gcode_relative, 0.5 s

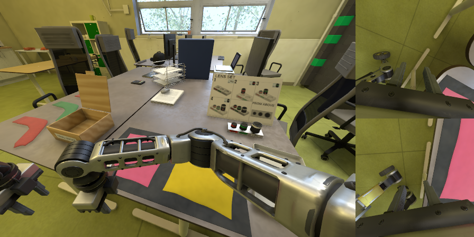R 341 133 69, 0 0 -100, 96 -27 0, 42. L 401 352 70, 0 -1 -100, 96 -27 0, 42. Base. Camera 123 -24 498, 78 -23 -58, -28 -96 0

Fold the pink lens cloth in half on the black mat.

T1 G91 G1 X0.1 Y-0.9 Z0.2
T2 G91 G1 X1.0 Y-0.9 Z0.2
M100 (base) 27.0 -3.2 -13.2
